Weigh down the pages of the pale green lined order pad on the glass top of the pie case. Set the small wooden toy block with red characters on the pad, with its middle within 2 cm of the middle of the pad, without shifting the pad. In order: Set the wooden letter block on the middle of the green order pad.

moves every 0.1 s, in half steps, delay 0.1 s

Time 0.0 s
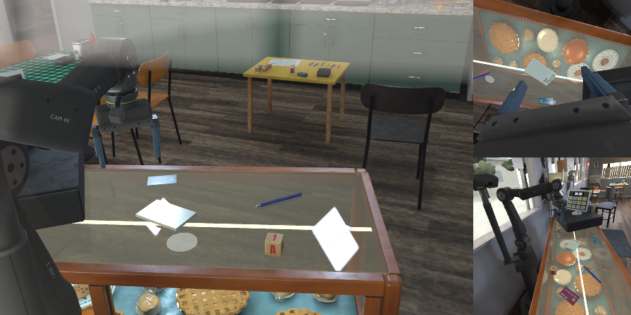C526 R440617489500600500406500465110

hold
R502502500
R508504498500502500500
R518508496500504500500
R530512496500506500494
R542516494500510500500
R552522492500512500497
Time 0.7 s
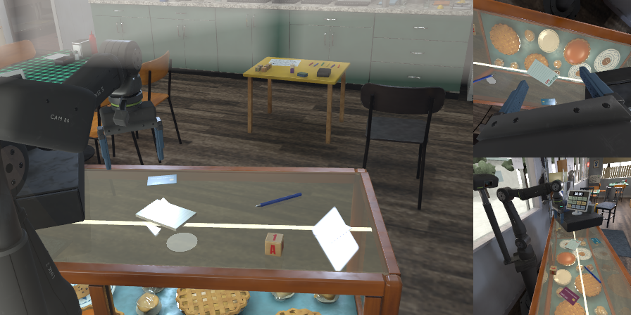C526 R444619488500600500405500468104

R562526488500514500500
R570530488500516500495
R578532486500518498500
R584536484500520498495
R588538484500522498500
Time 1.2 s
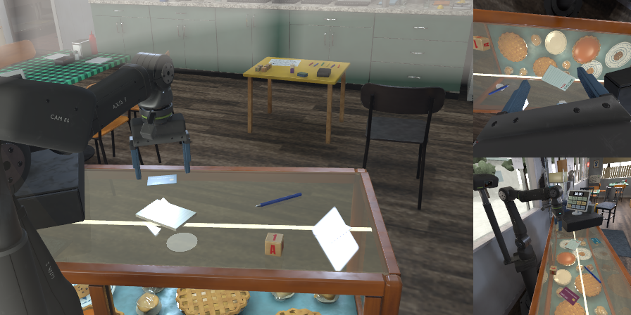C526 R462626485500600500402500481091

R590538484500522500495
R596540482500522500500
R598538482500522498496
R598538484500522498500
R596538486498522498496
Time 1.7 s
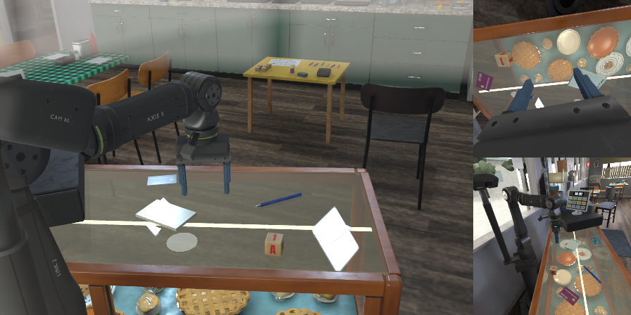C526 R486636480500600500400500501082

R588536486500520498500
R582536484500518498497
R578532484500516498500
R570530486500516500500
R558524490500514500500
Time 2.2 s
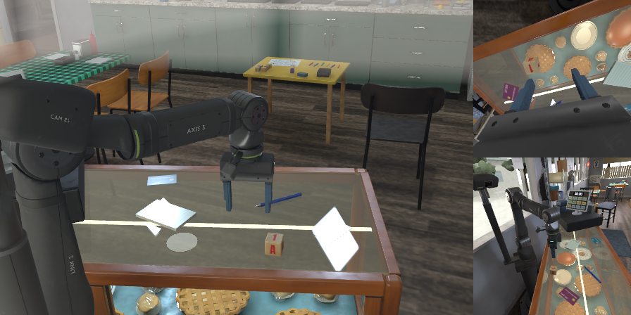C526 R509646475500600500402500519075

R548522492500510500497
R532516496500506498500
R522510496500504498500
R510504498
R506502500500502500500
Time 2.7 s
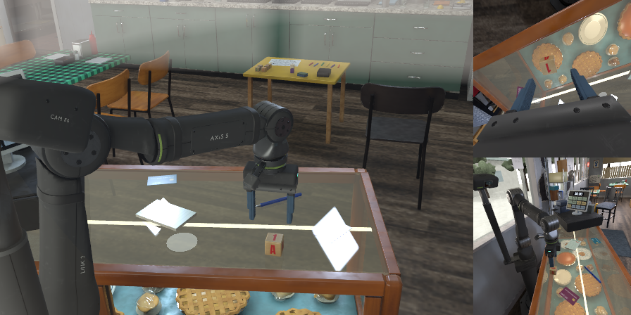C526 R517650474500600500403500525072

hold
hold
hold
R500506500
R500512498500500500503
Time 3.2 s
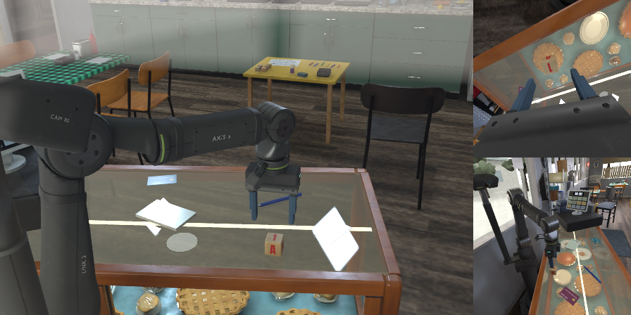C526 R517651474500600500403500525072

R500522498
R500528498500500500495
R502536498
R502540496500500500492
R502544498
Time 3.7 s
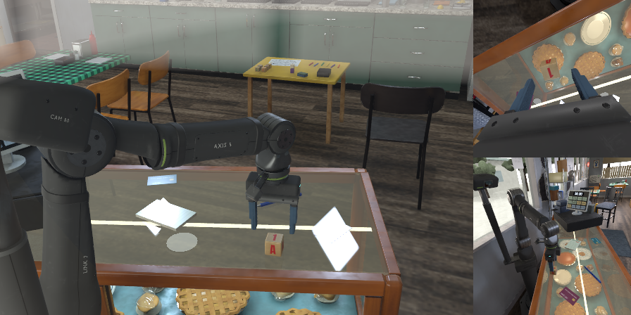C526 R518659473500600500403500525067

R500542498500500500488
R502538498
R502534498
R502524500
R500514500
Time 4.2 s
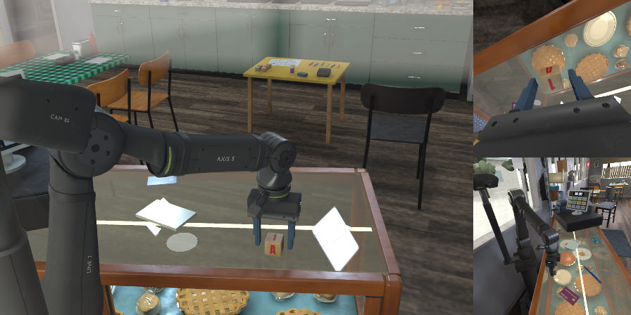C526 R518667473500600500403500525063

R500506500500500500503
hold
hold
hold
R500500500500500500496
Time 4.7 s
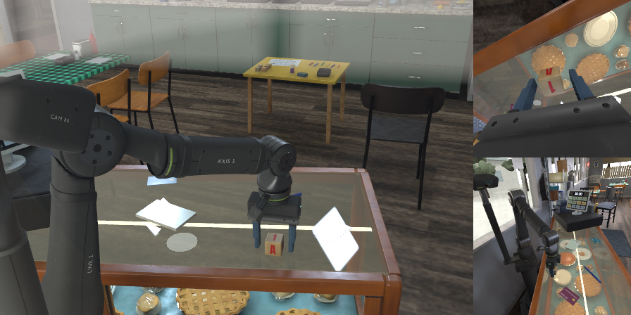C526 R518668473500600500403500525066

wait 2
R500500500500500500504
hold
R500500500500500500495
hold
R500500500500500500495
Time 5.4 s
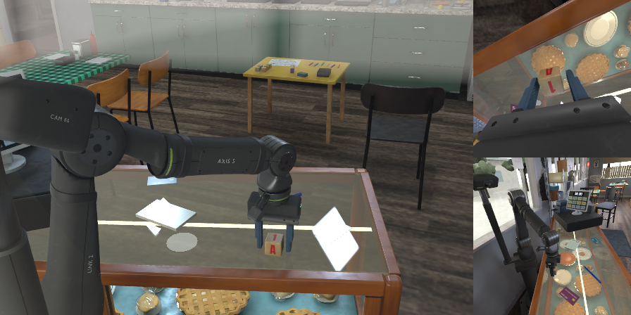C526 R518668473500600500403500525055

hold
R500500500500500500495
hold
R500500500500500500495
hold
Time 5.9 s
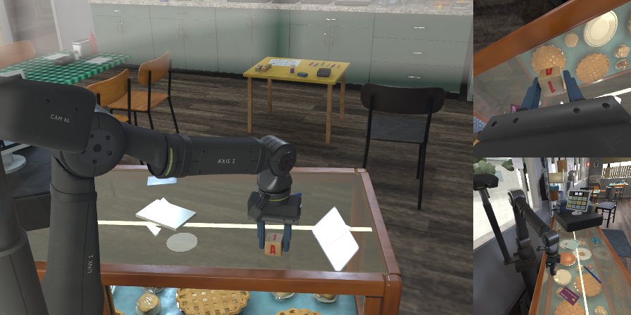C526 R518668473500600500403500525040

R500500500500500500495
hold
R500500500500500500495
hold
R500500500500500500495
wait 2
R500496498
R500490498
R498482500
